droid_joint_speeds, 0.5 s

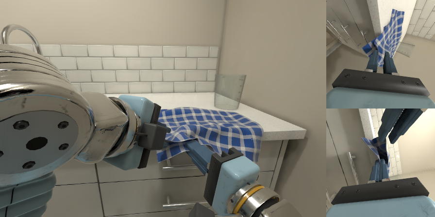R joints -31 38 71 100 -21 -6 80, 69 356 916, -33 94 8, 3 -8 100, 2. L joints 11 -66 23 92 -46 102 -66, -2 355 948, 48 72 -50, 27 42 87, 20. Torso joints 139. Camera -21 94 1089, 9 95 -29, 100 -9 0

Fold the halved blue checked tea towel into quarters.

[0.00, 0.00, 0.00, 0.00, 0.00, 0.00, 0.00, 1.00, -0.01, -0.01, 0.01, -0.16, 0.00, 0.12, -0.14, 0.78, 0.000]
